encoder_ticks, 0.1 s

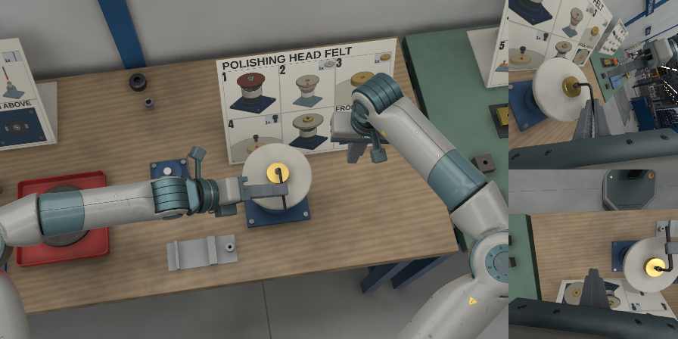R joints 131 49 -124 86 -64 91 40, 619 -408 217, -1 0 -100, 18 98 0, 0. L joints 108 15 -102 103 -83 19 84, 565 -238 215, 11 -86 -49, -20 -50 84, 5. Torso joints 617. Base. Camera 185 -130 1313, 37 -5 -93, -14 -99 0
3543,2607,635,3029,1316,3086,2500,0,3277,2213,891,3223,1108,2264,3003,5,617,0,0,2048

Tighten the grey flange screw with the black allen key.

3543,2607,635,3029,1316,3086,2500,0,3241,2218,935,3200,1183,2308,2945,0,618,0,0,2048
